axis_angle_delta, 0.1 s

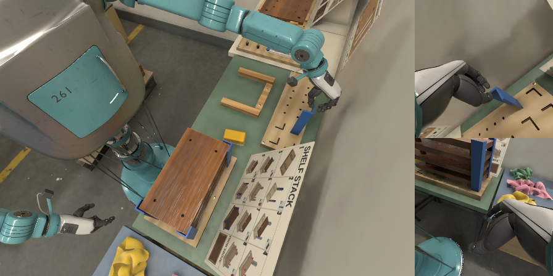R 217 -251 54, -20 46 -87, 98 13 -15, 49, tips 15 4 124, 15 92 126, 6 43 72. L 634 450 199, 0 0 -100, -99 -17 0, 12, tips 15 -34 124, 21 -60 125, 4 -60 126. Base. Camera 615 -79 808, -31 33 -89, 80 59 -6

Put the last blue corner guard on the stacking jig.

right position: 0.0 0.0 0.0; gripper: 4.8; thumb: 0.0 0.0 0.0; index: 0.0 0.0 0.0; middle: 0.0 0.0 0.0
left position: 0.1 0.0 0.0; rotation: 0.78 -0.38 0.50 0.3; gripper: 1.2; thumb: 0.0 0.0 0.0; index: 0.0 0.0 0.0; middle: 0.0 0.0 0.0
